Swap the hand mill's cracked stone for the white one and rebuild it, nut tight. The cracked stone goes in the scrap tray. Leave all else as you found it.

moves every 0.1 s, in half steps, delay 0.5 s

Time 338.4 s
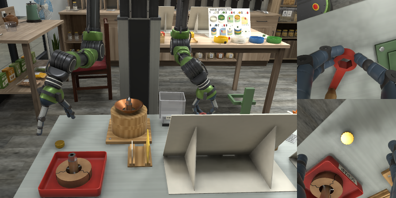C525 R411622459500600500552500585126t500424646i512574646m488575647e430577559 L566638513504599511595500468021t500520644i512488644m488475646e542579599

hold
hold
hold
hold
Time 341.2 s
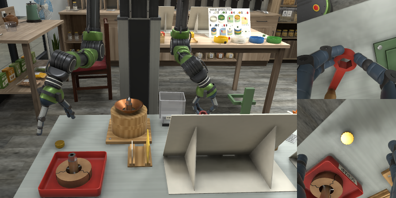C525 R411622459500600500552500585126t500424646i512574646m488575647e430577559 L565636513504599512595500468021t500519644i512488645m488475646e542579599

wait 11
L500484500497500501500
L501470503493500500500
L501448503487500502500t500480492i500511496m500528488
L500434504485502502500
L501424503482502503500
L501422503482504503500
L502420501482506503500
L499422502482508506500
L488424500484510507500
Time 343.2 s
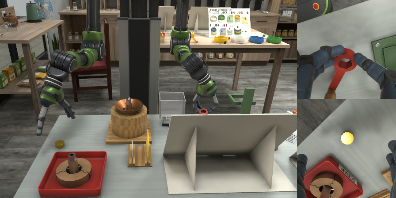C525 R411622459500600500552500585126t500424646i512574646m488575647e430577559 L565633513504600509595499468021t500519644i512488645m488475646e542579601

L476426497483512508500
L462432493485514510500
L452438490487516511500
L444446487489518510500
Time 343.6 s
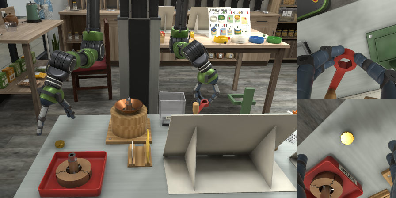C525 R411622459500600500552500585126t500424646i512574646m488575647e430577559 L566620513503600498594497466021t500519644i512488645m488475646e541578605

L438454486492520509500
L434466486495522509500
L430474484497522505500
L427482481498524503500
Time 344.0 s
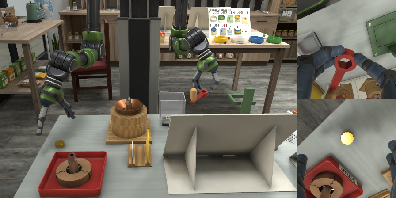C525 R411622459500600500552500585126t500424646i512574646m488575647e430577559 L562607512498599489592498460021t500519644i512488645m488475646e541578608

L425484480498524503500
L424488479499524502500
L423490481499524502500
L423492481499526502500
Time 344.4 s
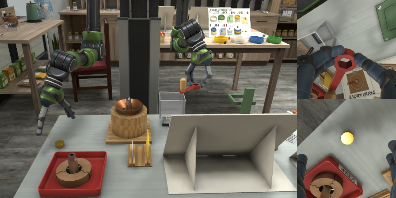C525 R411622459500600500552500585126t500424646i512574646m488575647e430577559 L552599510491598484587500450021t500519644i512488645m488475646e543578607

L426492483499526502500
L427492481499524502500
L427494481499524502500
L425494480499524502500
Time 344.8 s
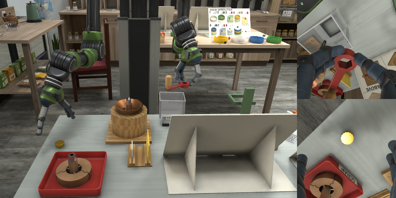C525 R411622459500600500552500585126t500424646i512574646m488575647e430577559 L539597506488598485579500438021t500519644i512488645m488475646e545579602

L426496483499524502500i500510497m500528487
L424496482499524502500
L425496480499524502500
L424498479501522503500
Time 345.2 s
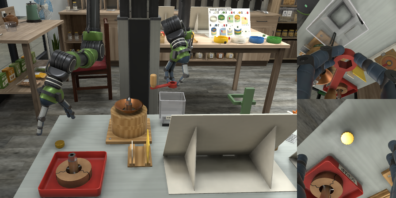C525 R411622459500600500552500585126t500424646i512574646m488575647e430577559 L526595503486598487569500427021t500519644i512488645m488475646e545580596

L426500479501522503500
L425504480499522502500
L426506479499522502500
L426512479499522502500
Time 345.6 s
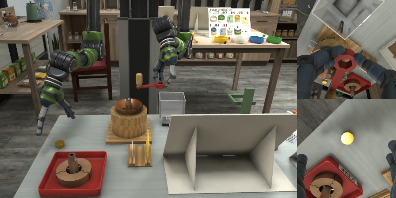C525 R411622459500600500552500585126t500424646i512574646m488575647e430577559 L513595499485598489558500418021t500520644i512489645m488475646e543580590

L431516479499520502500
L437518480499518502500
L445516483499516502500
L458512488499512502500
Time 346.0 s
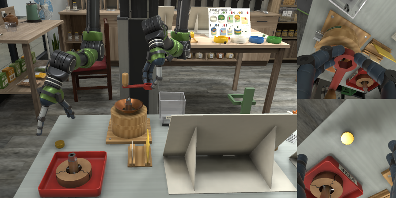C525 R411622459500600500552500585126t500424646i512574646m488575647e430577559 L500595495483598491547500411021t500520644i512489645m488476646e540580583

L469506493499510502500
L483502497
hold
hold
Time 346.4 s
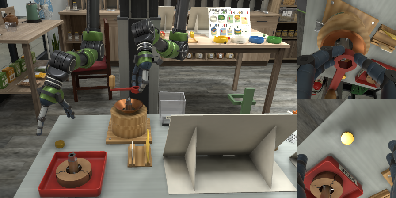C525 R411622459500600500552500585126t500424646i512574646m488575647e430577559 L488598491482598493536500407021t500520644i512489645m488476646e535579577

hold
hold
hold
L502498504
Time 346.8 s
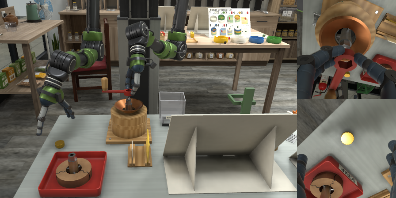C525 R411622459500600500552500585126t500424646i512574646m488575647e430577559 L482600489482598494529500404021t500520644i512489645m488476646e533579575

hold
L503498502
L503498502
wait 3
L501502503
L501506503
L500508504
L501508503
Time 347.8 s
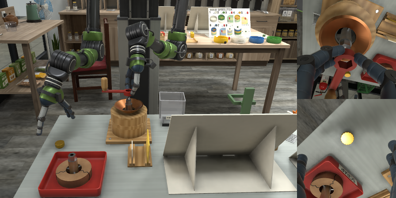C525 R411622459500600500552500585126t500424646i512574646m488575647e430577559 L482600489481598494529500404021t500520644i512489645m488476646e533579575

L502510504
L502512504
L502512504
L502512501
L502512501
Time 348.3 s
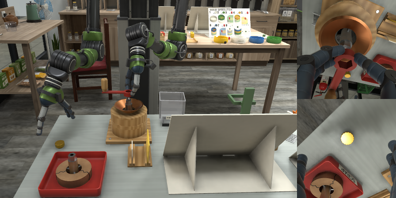C525 R411622459500600500552500585126t500424646i512574646m488575647e430577559 L482601490481598494529500404021t500520644i512489645m488476646e533579575

L502510501
L501508503
L499506502
L499506502
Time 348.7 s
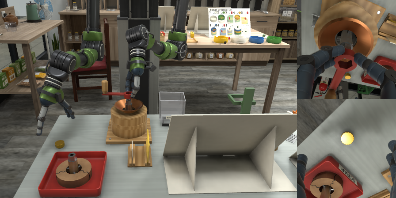C525 R411622459500600500552500585126t500424646i512574646m488575647e430577559 L482603490481598494529500404021t500520644i512489645m488476646e534579576

L501506503
L501506503
hold
L502504501
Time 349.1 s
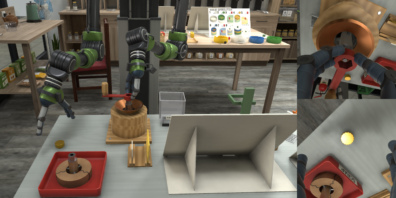C525 R411622459500600500552500585126t500424646i512574646m488575647e430577559 L482605490481598494529500404021t500520644i512489645m488476646e534579577

hold
L502504501
L501504503
hold
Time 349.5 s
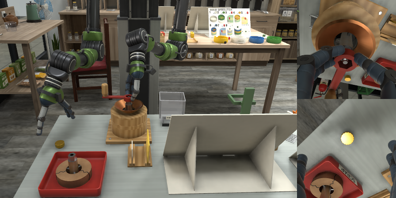C525 R411622459500600500552500585126t500424646i512574646m488575647e430577559 L482607490481598494529500404021t500520644i512489645m488476646e535579577

hold
hold
hold
L501500503
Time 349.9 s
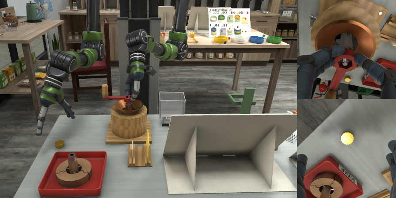C525 R411622459500600500552500585126t500424646i512574646m488575647e430577559 L482608490481598494529500404021t500520644i512489645m488476646e535579577

L501502503
hold
L501504503t500480492i500508497m500528486
L502504501
L502506501
L502506501
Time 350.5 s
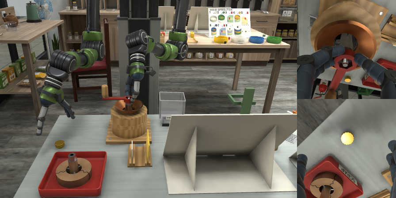C525 R411622459500600500552500585126t500424646i512574646m488575647e430577559 L482608490481598494529500404021t500520644i512489645m488476646e535579577

L501506503
L501504503
L501504503
L501504503
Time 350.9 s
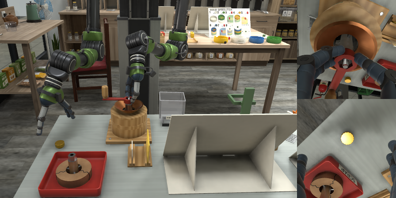C525 R411622459500600500552500585126t500424646i512574646m488575647e430577559 L482609490481598494529500404021t500520644i512489645m488476645e535579577

L501504503
L501504503
hold
L502504501
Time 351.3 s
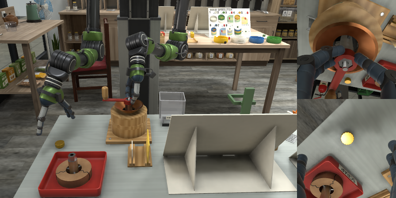C525 R411622459500600500552500585126t500424646i512574646m488575647e430577559 L482610490481598494529500404021t500520644i512489645m488476645e535579578

L502506501
L502508501
L502510501
L502498501
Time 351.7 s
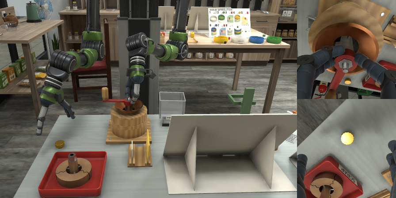C525 R411622459500600500552500585126t500424646i512574646m488575647e430577559 L482611490481598494529500404021t500520644i512489645m488476645e535579578

hold
hold
hold
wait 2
L501500503
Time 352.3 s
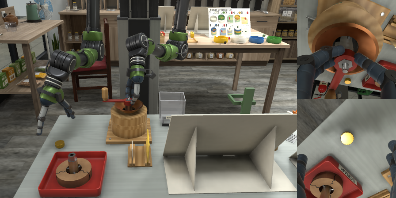C525 R411622459500600500552500585126t500424646i512574646m488575647e430577559 L482611490481598494529500404021t500520644i512489645m488476645e536579578

L501502503t500484495i500506498m500522492
Lt500495498i500502499m500508498
Lt500501500i500499500m500499500
Lt500502500i500498500m500498500
Lt500503500i500496500m500497500
Lt500504500i500495500m500496500
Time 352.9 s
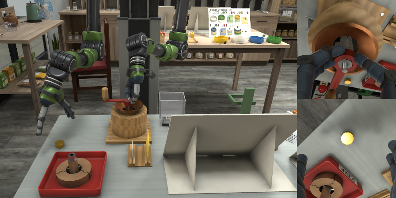C525 R411622459500600500552500585126t500424646i512574646m488575647e430577559 L482611490481598494529500404021t500520644i512489645m488476645e535579578

Lt500514501i500479501m500487501
L501498503501500498500t500515501i500478501m500487501
Lt500511501i500482501m500492501
Lm500499500
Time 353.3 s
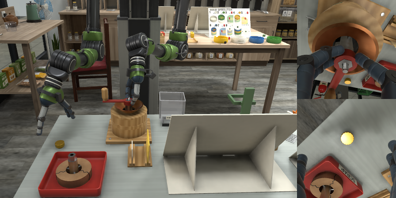C525 R411622459500600500552500585126t500424646i512574646m488575647e430577559 L482611490481598494529500404024t500522644i512488645m488474645e536579578

Lm500502500
hold
Lt500501500i500498500m500501500
L500492500
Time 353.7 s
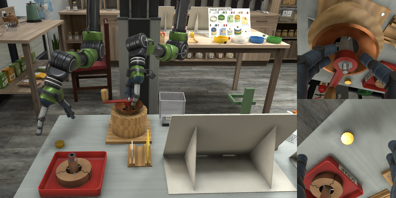C525 R411622459500600500552500585126t500424646i512574646m488575647e430577559 L482612490481598494529500404048t500533645i512472646m488464646e536579578

L500480500
L500462500
L502448501
L502440501
L501440503
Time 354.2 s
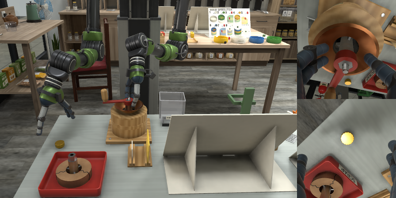C525 R411622459500600500552500585126t500424646i512574646m488575647e430577559 L482611490482598495529500404058t500538646i512463646m488463647e535579578

L501458503
hold
hold
hold
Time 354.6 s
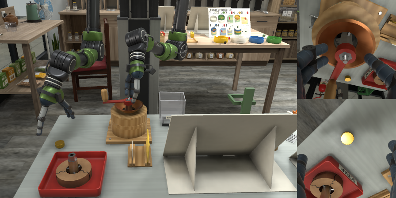C525 R411622459500600500552500585126t500424646i512574646m488575647e430577559 L482605490482598495529500404059t500538646i512462646m488463647e534579576

hold
L511488505500496500500t500501500m500499500
L525476508501494498500t500503500i500498500m500498500
L546458514500488496500
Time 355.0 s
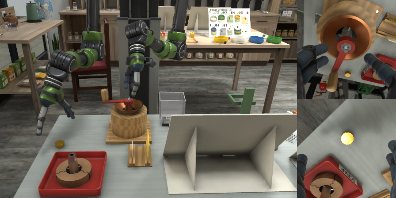C525 R411622459500600500552500585126t500424646i512574646m488575647e430577559 L482599490482598495529500404059t500538646i512462646m488463647e533578574

L561446518501484494500t500503500i500497500m500497500
L575446522501480494500
L583454525504478493500t500503500i500497500m500497500
L589468526504478493500t500502500
L591480527504476493500t500503500i500497500m500497500
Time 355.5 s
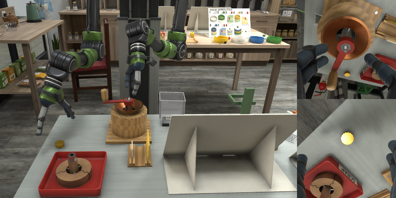C525 R411622459500600500552500585126t500424646i512574646m488575647e430577559 L483597490482598495531500405060t500539646i512462646m488462647e533578574

L594488527504476493500
L593494528504476493500t500502500i500497500m500497500
L593494528504476493500
L591496527504476493500t500502500i500497500m500497500
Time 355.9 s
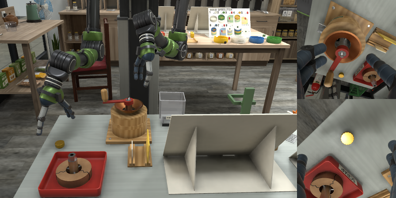C525 R411622459500600500552500585126t500424646i512574646m488575647e430577559 L495589493486599494540500409065t500542646i512459646m488460647e535579575

L593496528504476493500i500498500
L592498530504478493500t500503500i500498500m500497500
L592498530504478493500m500498500
L593498531503476495500t500503500i500498500m500498500
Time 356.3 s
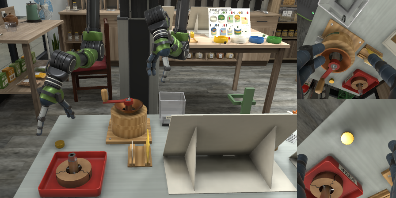C525 R411622459500600500552500585126t500424646i512574646m488575647e430577559 L511586497490599494553501415071t500545646i512457646m488457647e538579579

L593498531503476495500i500498500
L593496531503476495500t500502500i500497500m500498500
L593496528504476498500m500498500
L594498527504476498500t500502500i500497500m500497500
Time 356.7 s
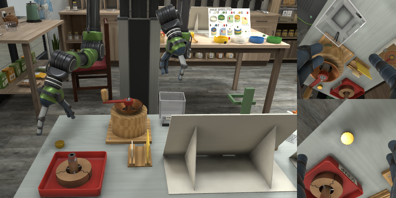C525 R411622459500600500552500585126t500424646i512574646m488575647e430577559 L526586502494600496564501423075t500547646i512454646m488454647e541580584

L596500528504476498500t500502500
L597502529502476497500t500503500i500497500m500497500
L596502530502476497500
L595502529502476497500t500503500i500497500m500497500
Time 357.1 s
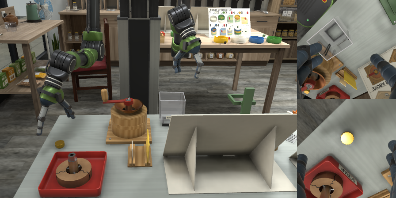C525 R411622459500600500552500585126t500424646i512574646m488575647e430577559 L542585507497600497574500433080t500549646i512452646m488453647e543580589

L595500529502476497500i500498500
L592498530502476497500t500502500i500498500m500498500
L586498529501478498500
L574498524501482498500t500501500m500498500
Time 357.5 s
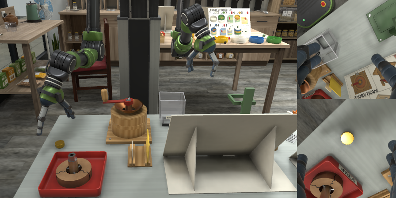C525 R411622459500600500552500585126t500424646i512574646m488575647e430577559 L558585511497600499583501444084t500551646i512450647m488450647e542580592

L557500518501486498500t500501500i500499500m500499500
L541500513501490498500
hold
L511498505
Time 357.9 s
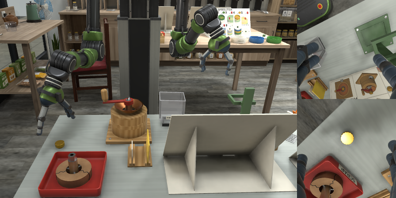C525 R411622459500600500552500585126t500424646i512574646m488575647e430577559 L575585516498600500590501456090t500554646i512447647m488447647e541580592

hold
hold
hold
R501506503t500505500i500495500m500495500
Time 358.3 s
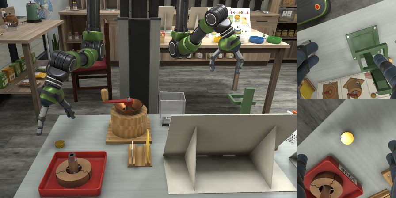C525 R411622459500600500552500585126t500424646i512574646m488575647e430577559 L585586519499600500594501465091t500555646i512446647m488446647e542580590

R501514503t500510500i500490500m500490500 L499500502
R502526501t500512500i500488500m500489500
R502534501t500511499i500489499m500490499
R500540500t500511500i500489500m500489500
R499542502500502500500t500511500i500488500m500489500
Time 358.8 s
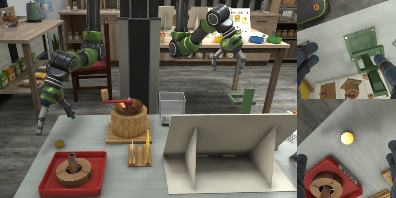C525 R411622459500600500552500585126t500424646i512574646m488575647e430577559 L587585520499600500594501466092t500555646i512446647m488446647e542580589

R499544502t500512500i500488500m500488500
R501544503t500511500i500488500m500489500
R500544504t500511500i500488500m500489500
R500542504t500511500i500488500m500488500
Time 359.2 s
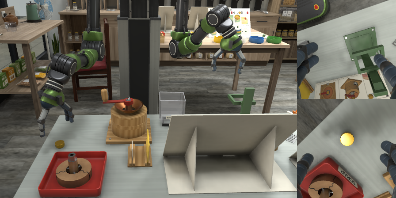C525 R411626459500600500552500585108t500437646i512562647m488562647e430577560 L587586520499600500594501466092t500555646i512446647m488446647e542580589

R501538503t500511500i500489500m500488500
R501532503t500503500i500498500m500498500
R501524503t500511498i500491499m500492499
R499516502t500501500i500499500m500499500
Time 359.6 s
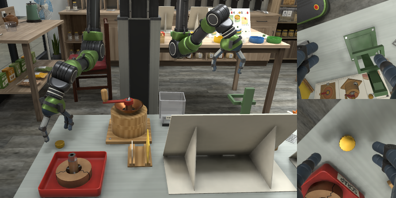C525 R411633459500600501553500585081t500450646i512548647m488549647e430577560 L587586519499600500594501466092t500555646i512446647m488446647e542580589

Rt500510498i500492499m500491499
Rt500500501i500500501m500498500
R500500500m500499500
Rt500497501
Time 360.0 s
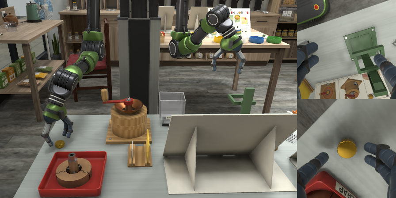C525 R411640459500600501553500585058t500462646i512536647m488537647e430578560 L587586520499600500594501466092t500555646i512446647m488446647e542580589

Ri500501500
hold
R501500503t500501500i500499500m500499500
R501506503
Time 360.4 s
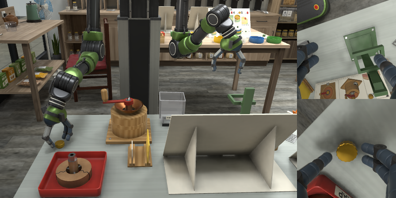C525 R411642459500600500553500585046t500469645i512531646m488532646e430577560 L587586520499600500594501466092t500555646i512446647m488446647e542580589

R501510503i500499500
R499512502
R500510500
R500510500
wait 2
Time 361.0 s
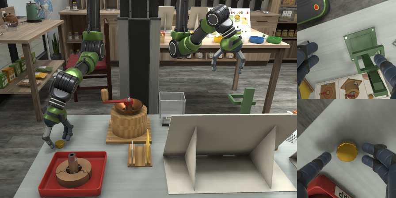C525 R411643459500600500553500585049t500466646i512532647m488532646e430577559 L587586519499600500594501466092t500555646i512446647m488446647e542580589

hold
R499500502
hold
hold
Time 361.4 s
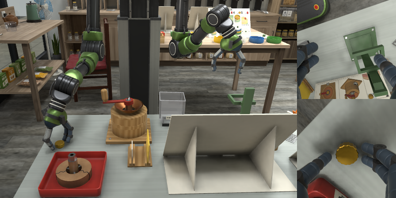C525 R412645459500600500553500585048t500467646i512532647m488532646e430577559 L587586519499600500594501466092t500555646i512446647m488446647e542580589

Rt500505500i500495500m500496500
Ri500494500m500495500
Rt500505500
Rt500506500i500494500m500495500
Rt500506500i500494500m500495500
Rt500506500i500494500m500495500
Rt500506500i500499500m500495500
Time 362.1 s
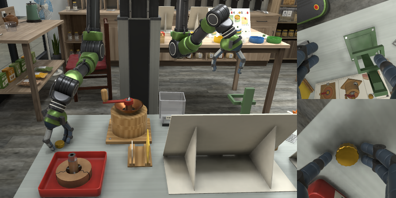C525 R411646459500600500553500585045t500469646i512530647m488531646e430577559 L587586519499600500594501466092t500555646i512446647m488446647e542580589

Rt500500499m500495500
Rt500500499m500495500
Rt500505498i500494498m500498499
Rt500512497i500490497m500495498
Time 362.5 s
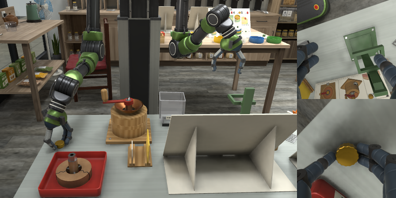C525 R411646459500600500553500585032t500475646i512524647m488525646e430577559 L587586520499600500594501466092t500555646i512446647m488446647e542580589

Rt500517495i500488496m500492497
Rm500491497
Ri500487496
Rm500490497
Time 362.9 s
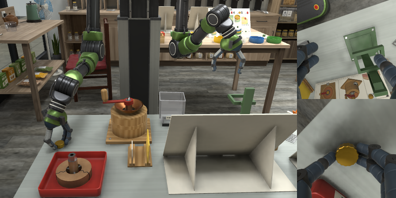C525 R411646459500600500553500585030t500475646i512524647m488521647e430577559 L587586520499600500594501466092t500555646i512446647m488446647e542580589

hold
Ri500486496
R502496501t500515495m500489497
R502490501
R501482503
R501474503
R501468503
R499460502
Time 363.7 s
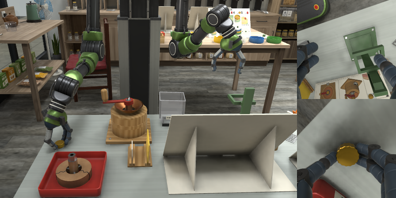C525 R411646459500600500553500585027t500478645i512523647m488521646e430577559 L587586519499600500594501466092t500555646i512446647m488446647e542580589

R499464502
R499476502
hold
hold
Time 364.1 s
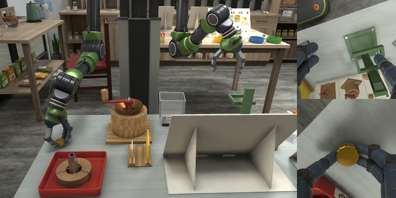C525 R412643459500600500553500585027t500478645i512523647m488521646e430577559 L587586519499600500594501466092t500555646i512446647m488446647e542580589

hold
R499482502
R499464502499500497500
R500440500499498497500
